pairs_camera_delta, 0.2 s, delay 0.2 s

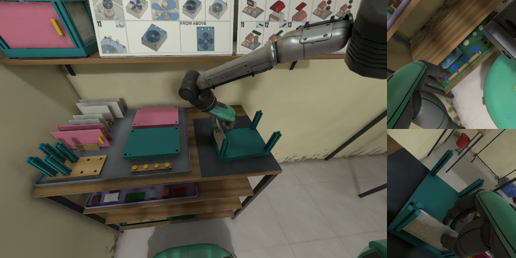R 106 0 508, 7 73 68, 98 -16 7, 13, tips 15 33 124, 24 61 126, 7 61 125, -10 40 64, -21 39 59. L -260 651 486, -8 69 72, 1 72 -69, 96, tips 15 12 123, 21 -106 124, 4 -106 125, -13 -107 122, -28 -104 102. Base. Head -6 36. Camera 1277, 2 -71 -70

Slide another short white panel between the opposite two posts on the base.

R: position x=+0 y=-8 z=-8 rotation rx=+0.0 ry=-0.2 rz=-0.2 grip=-1 thumb thumb_x=+0 thumb_y=+1 thumb_z=+0 index index_x=+0 index_y=+0 index_z=+0 middle middle_x=+0 middle_y=-1 middle_z=+0 ring ring_x=+0 ring_y=+0 ring_z=+2 little little_x=+0 little_y=+0 little_z=+0 | L: position x=+0 y=+0 z=+0 thumb thumb_x=+0 thumb_y=+0 thumb_z=+0 index index_x=+0 index_y=+0 index_z=+0 middle middle_x=+0 middle_y=+0 middle_z=+0 ring ring_x=+0 ring_y=+0 ring_z=+0
